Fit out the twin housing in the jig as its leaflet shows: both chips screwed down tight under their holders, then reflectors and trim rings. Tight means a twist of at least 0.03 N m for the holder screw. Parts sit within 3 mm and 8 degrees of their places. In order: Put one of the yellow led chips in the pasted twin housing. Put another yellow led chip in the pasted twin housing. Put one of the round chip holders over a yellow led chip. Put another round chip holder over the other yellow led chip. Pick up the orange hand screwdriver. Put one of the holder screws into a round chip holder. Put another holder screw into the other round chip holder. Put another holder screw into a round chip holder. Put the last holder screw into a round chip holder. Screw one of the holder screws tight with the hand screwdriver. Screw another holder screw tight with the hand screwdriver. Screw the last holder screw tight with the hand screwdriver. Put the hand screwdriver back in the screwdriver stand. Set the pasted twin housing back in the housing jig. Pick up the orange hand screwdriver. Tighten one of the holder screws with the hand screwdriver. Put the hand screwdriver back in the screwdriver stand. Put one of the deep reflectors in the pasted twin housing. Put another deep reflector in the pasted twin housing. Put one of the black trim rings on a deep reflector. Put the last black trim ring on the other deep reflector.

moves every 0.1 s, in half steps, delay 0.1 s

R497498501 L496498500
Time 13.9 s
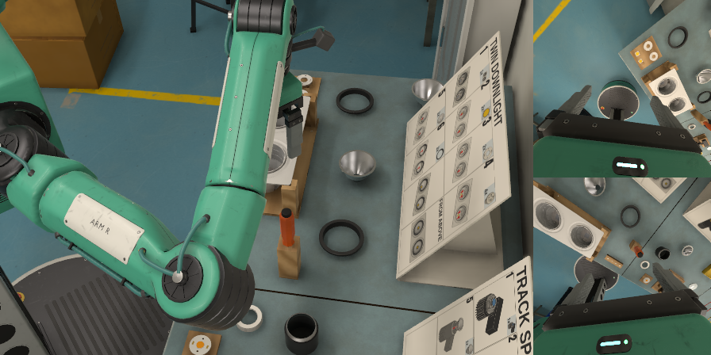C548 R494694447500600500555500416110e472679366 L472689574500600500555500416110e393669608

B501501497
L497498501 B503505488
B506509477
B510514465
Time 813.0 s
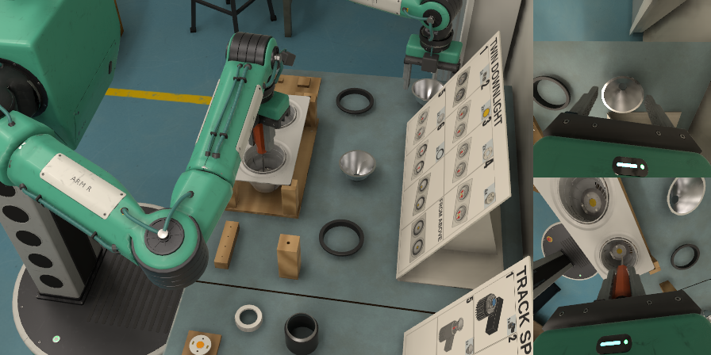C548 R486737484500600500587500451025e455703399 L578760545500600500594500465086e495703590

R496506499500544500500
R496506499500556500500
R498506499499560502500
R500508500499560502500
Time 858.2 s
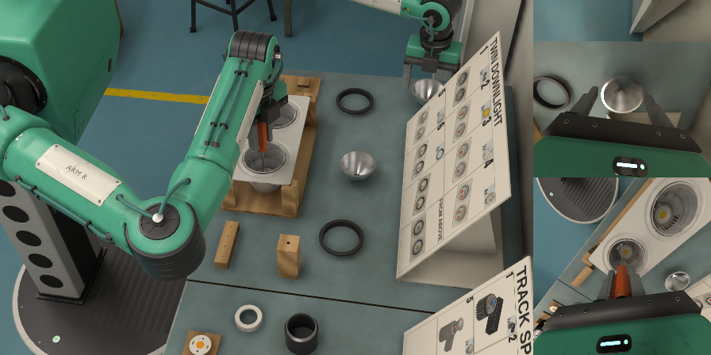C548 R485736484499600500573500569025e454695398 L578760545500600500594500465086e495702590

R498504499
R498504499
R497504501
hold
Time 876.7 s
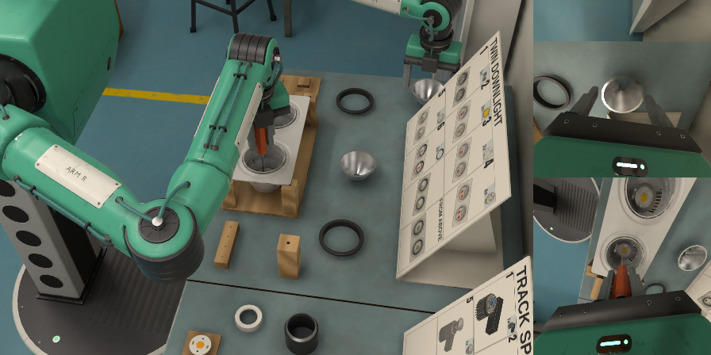C548 R485737484500600501594500533025e454696397 L578760545500600500594500465086e495701589

R500506500502486501500
R500506500502486501500
R496506500501486498500
R497506501501486498500
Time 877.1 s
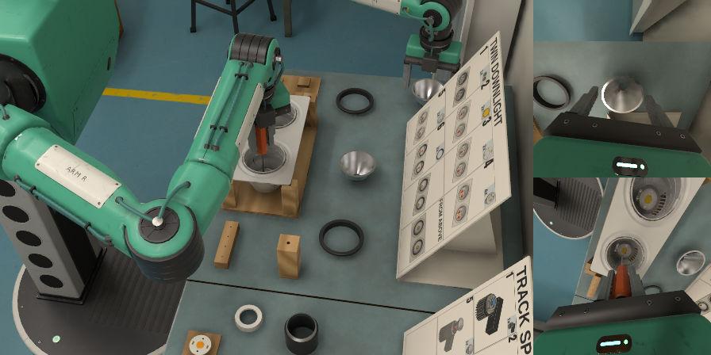C548 R486737484499600501591501541025e454696397 L578760545500600500594500465086e495701589

R497506501500488500500
R498508499502492501500
R498506499502494501500
R497506501500494500500
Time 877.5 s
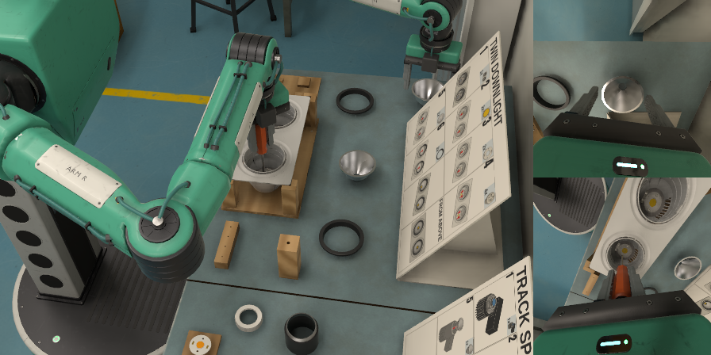C548 R485737484499600500588500548025e454696397 L578760545500600500594500465086e495701589

R497506501500494500500
hold
R498508499502498501500
hold
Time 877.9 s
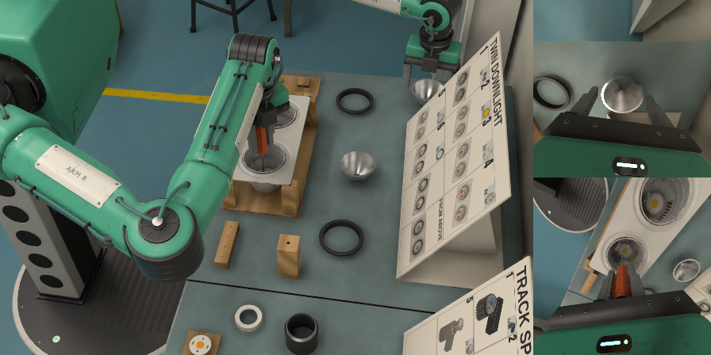C548 R485737484499600500586500551025e454696397 L578760545500600500594500465086e495701589

hold
R497506501500502500500
hold
R497506501500502500500
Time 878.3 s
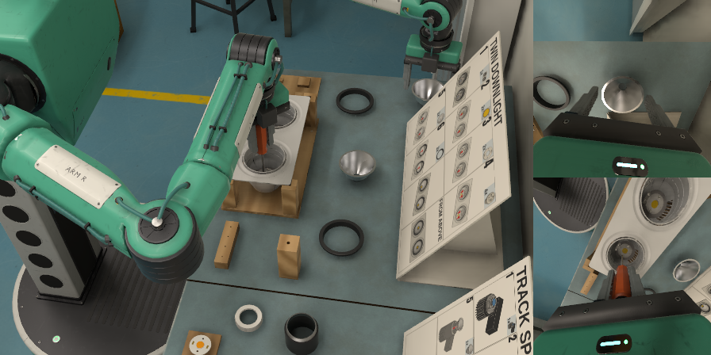C548 R485737484499600501586500551025e454696397 L578760545500600500594500465086e495701589

R497506501500504500500
R497508501500506500500
R498506499502508501500
R500506500502508501500
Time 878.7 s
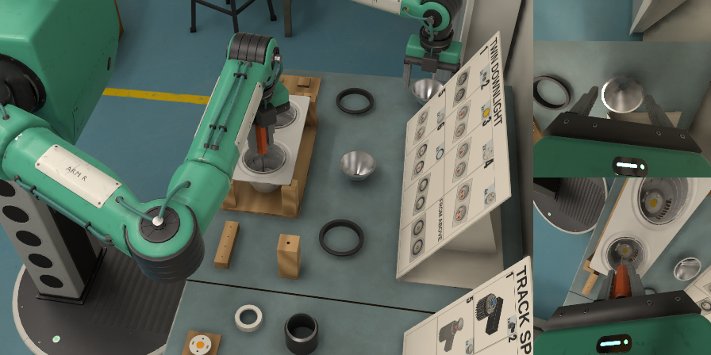C548 R485737484500600500587500549025e454696397 L578760545500600500594500465086e495701589

R498508499502508501500
R496506500501508498500
R496506500501508498500
R497506501500506500500
